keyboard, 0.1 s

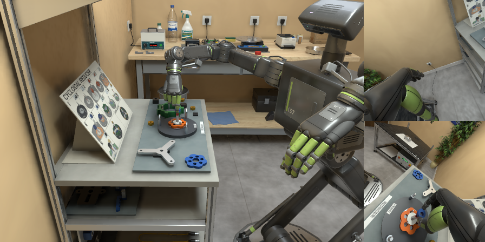R -15 502 1084, 1 100 0, -2 0 -100, 10, tips 16 29 124, 16 64 125, 7 45 63, -10 43 55, -22 41 51. L 277 356 508, 0 100 0, 94 -1 34, 96, tips 15 12 123, 21 -106 124, 4 -106 125, -13 -107 122, -28 -104 102. Base. Camera 618, 0 46 89, 100 -1 0

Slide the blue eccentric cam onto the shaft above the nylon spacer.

R> a1 f1 e1 x10
